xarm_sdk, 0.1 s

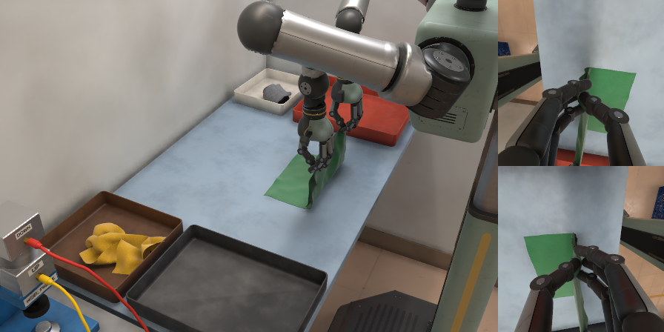R 328 -122 150, -11 0 -99, -99 3 11, 0, tips 0 -10 145, 23 -1 144, 0 9 147, -23 -2 145. L 335 116 151, -11 0 -99, 99 -2 -11, 0, tips 0 6 145, 23 6 144, 0 -11 148, -23 2 145. Base. Camera -25 1227 933, 37 -74 -56, -89 -45 0
right.set_servo_cartesian([327.7, -122.3, 150.3, 173.8, 0.0, -91.5])
right.set_gripper_position(3)
right.move_thumb(0.0, -9.5, 144.7)
right.move_index(23.0, -0.8, 144.5)
right.move_middle(0.0, 8.6, 147.1)
right.move_ring(-23.0, -2.3, 145.3)
left.set_servo_cartesian([335.0, 115.7, 151.0, -173.9, -0.1, 88.7])
left.set_gripper_position(0)
left.move_thumb(0.0, 6.0, 144.7)
left.move_index(23.0, 6.2, 144.2)
left.move_middle(0.0, -10.7, 148.0)
left.move_ring(-23.0, 1.6, 145.0)
base.move(0.0, 0.0, 0.0)

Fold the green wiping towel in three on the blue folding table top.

right.set_servo_cartesian([344.0, -123.7, 144.6, 173.1, 0.2, -91.5])
right.set_gripper_position(0)
right.move_thumb(0.0, 2.4, 139.1)
right.move_index(23.0, -1.9, 144.0)
right.move_middle(0.0, -0.1, 143.9)
right.move_ring(-23.0, -5.0, 143.2)
left.set_servo_cartesian([350.8, 115.3, 145.3, -173.2, -0.3, 88.7])
left.move_thumb(0.0, -4.4, 139.5)
left.move_index(23.0, 6.4, 144.1)
left.move_middle(0.0, -0.1, 144.4)
left.move_ring(-23.0, 4.0, 143.9)
